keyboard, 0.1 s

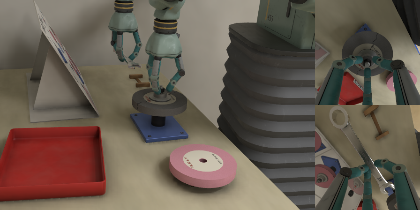R -91 369 1227, 0 100 0, 75 0 -66, 9, tips 0 -5 145, 24 12 146, -5 3 145. L 32 369 975, 0 100 0, 99 0 14, 28, tips 0 22 147, 19 -11 147, -19 -11 147. Base. Camera 493, 3 40 92, 100 -6 0

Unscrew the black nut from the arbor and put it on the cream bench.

R> z6 L> f1 e3 x10 thumb 0 -1 0 middle 1 0 0
